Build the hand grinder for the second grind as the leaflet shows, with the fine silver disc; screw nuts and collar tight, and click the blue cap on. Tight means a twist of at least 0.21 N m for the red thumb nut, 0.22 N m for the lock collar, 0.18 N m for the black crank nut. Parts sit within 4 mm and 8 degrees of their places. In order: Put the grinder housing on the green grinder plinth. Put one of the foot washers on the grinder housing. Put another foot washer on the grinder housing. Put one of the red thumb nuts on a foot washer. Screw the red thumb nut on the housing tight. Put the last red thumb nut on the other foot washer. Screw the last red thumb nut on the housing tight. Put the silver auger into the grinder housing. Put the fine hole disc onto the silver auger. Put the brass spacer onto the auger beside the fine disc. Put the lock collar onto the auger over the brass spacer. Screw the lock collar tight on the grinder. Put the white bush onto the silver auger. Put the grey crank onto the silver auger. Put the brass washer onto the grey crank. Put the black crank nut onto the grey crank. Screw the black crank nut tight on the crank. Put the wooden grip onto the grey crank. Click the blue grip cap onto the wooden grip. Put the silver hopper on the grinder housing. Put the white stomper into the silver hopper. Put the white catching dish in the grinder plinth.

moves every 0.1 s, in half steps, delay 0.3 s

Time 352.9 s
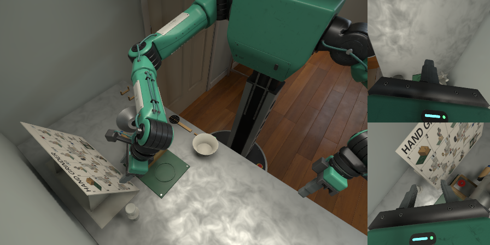C551 R457659315445583495488498599056e473614411 L592654305458589483445460427000e701633339

R500586478498498502500
R498560496
R497532506
hold
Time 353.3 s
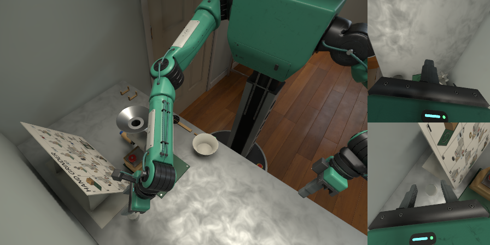C551 R457680303443582495490499599056e492620398 L592654305458589483445460427000e701633339

R500500504498500500500
hold
R502498504
hold
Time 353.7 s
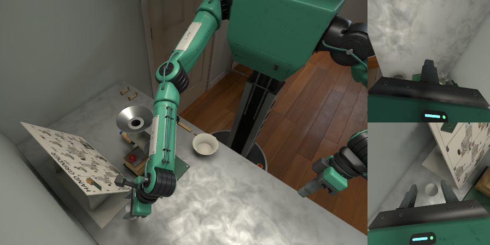C551 R457684303443582494489500599056e494621398 L592654305458589483445460427000e701633339

R499500506
R501516508
R501534510
R501540510
R499538508
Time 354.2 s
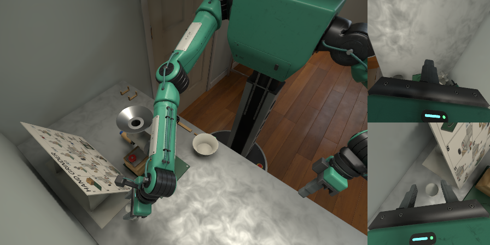C551 R457685303443582494489500599056e494622398 L592654305458589483445460427000e701633339

R501532506
R501528506
R499516506
R501502506
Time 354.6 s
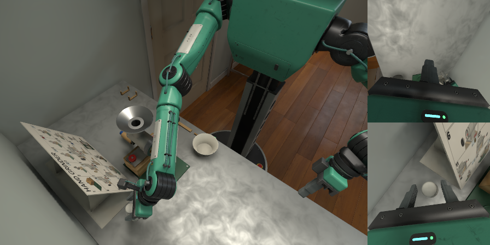C551 R457693304443582494489500599056e497625398 L592654305458589483445460427000e701633339

hold
R499496506500500500460
R501498506500500500460
R502496504500500500460
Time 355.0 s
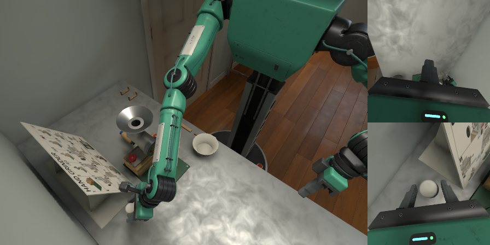C551 R457697304443582494489500599056e500626397 L592654305458589483445460427000e701633339

R501496506500500500490
R501496506500500500490
R499498506500500500490
hold
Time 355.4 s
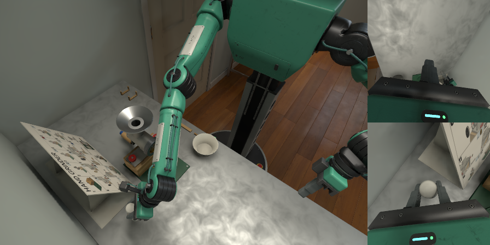C551 R457697304443582494489500599035e501626396 L592654305458589483445460427000e701633339

hold
hold
hold
hold
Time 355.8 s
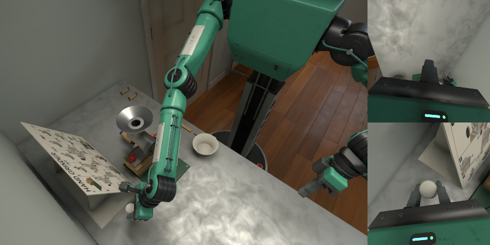C551 R457697304443582494489499599035e501625396 L592654305458589483445460427000e701633339

hold
R501496508
hold
R499496508
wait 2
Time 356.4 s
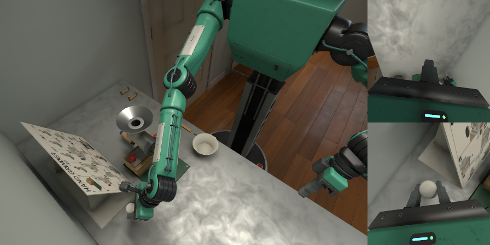C551 R457697304443582494489499599035e500626397 L592654305458589483445460427000e701633339

R504470504e483484504
R503442506500496498500
R501414510503482492500
R498398516507468489500
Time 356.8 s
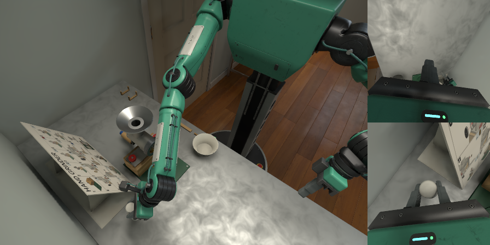C551 R457695304443582494489500599035e497625398 L592654305458589483445460427000e701633339

R498382522509454487500
R501378528512446485500
R502378536510444485500e420452558
R502380542507444487500e426448561
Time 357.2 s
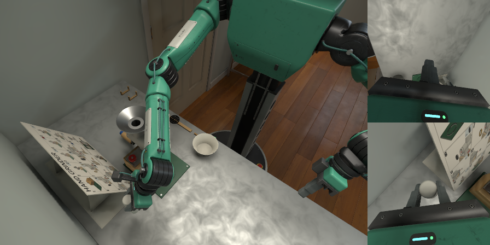C551 R457675306451586486468497595035e479620408 L592654305458589483445460427000e701633339

R501382548505440488500
R503384555503438488500
R504386565499434490500
R507394577497432492500
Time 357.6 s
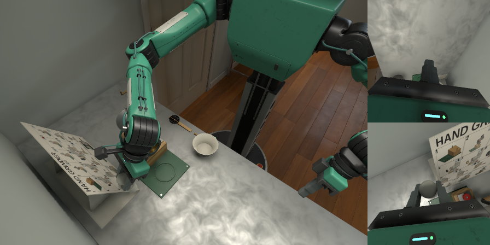C551 R458650315468591473431497572035e462610421 L592654305458589483445460427000e701633339

R508404585492428495500
R507412593488426497500e454484600
R504428603482424498500e459494613
R503444613480424500500e466502625
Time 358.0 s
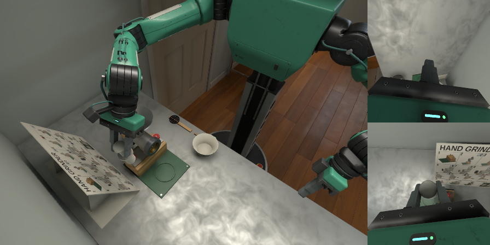C551 R459628330489591460405502530035e450604440 L592654305458589483445460427000e701633339

R502468621480432502500e477518630
R502490623480446502500e487520633
R502526607488468501500
R500552584
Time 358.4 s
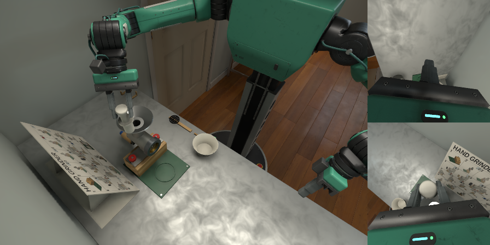C551 R460616352513585449403502477035e442605466 L592654305458589483445460427000e701633339

R499556550
R500544520
R502522504500500500500
R502506502
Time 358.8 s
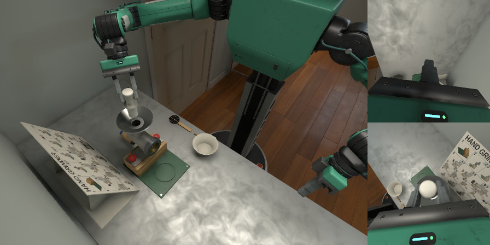C551 R460625370520582447407500464035e442609488 L592654305458589483445459427000e701633339

hold
hold
hold
hold
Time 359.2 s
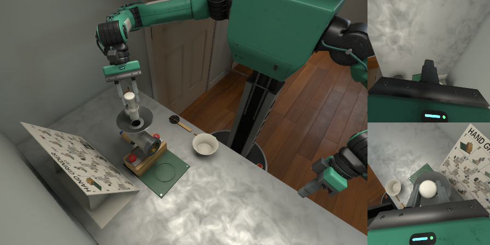C551 R460628370520582447407500464035e443610489 L592654305458589483445460427000e701633339

R500498498
hold
hold
hold
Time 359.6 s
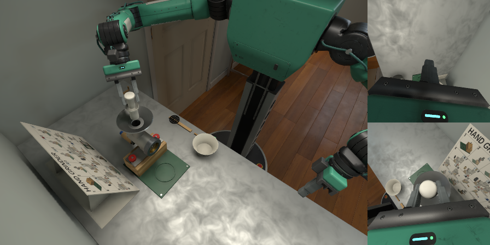C551 R459628370520582447407500464035e443610489 L592654305458589483445460427000e701633339

R504510500
R504522498
R502528498
R500528500
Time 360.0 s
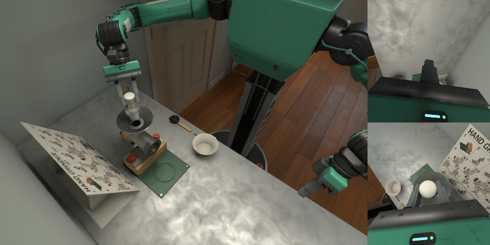C551 R460629370520582447407500464035e443610488 L592654305458589483445460427000e701633339

R502528502
R502524502
R502514502
hold
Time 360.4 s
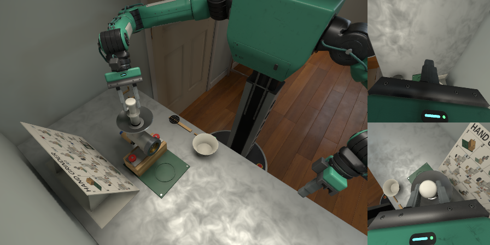C551 R460636369521582447407500464035e443613489 L592654305458589483445460427000e701633339

hold
hold
R502512502
R502526502
R502534502
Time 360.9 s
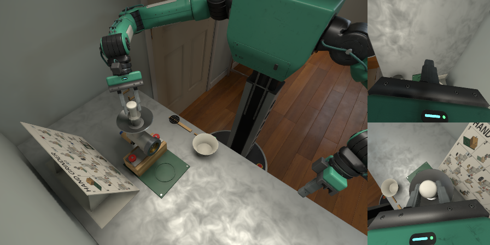C551 R460638369520582447407500464034e444614489 L592654305458589483445460427000e701633339

R502534502
R502532502
R502526504500500500517
R502514504
